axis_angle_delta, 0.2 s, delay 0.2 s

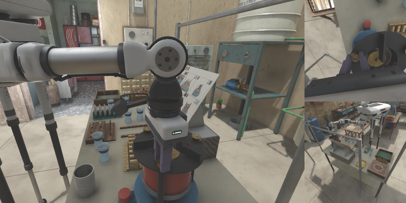R 831 -262 227, 0 0 -100, -49 87 0, 24. Base. Camera 854 -536 471, -16 92 -35, 98 18 2

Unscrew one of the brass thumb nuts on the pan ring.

position: 0.0 0.0 0.1; rotation: 0.00 0.00 1.00 56.6; gripper: 0.0
base: 0.0 0.0 0.0
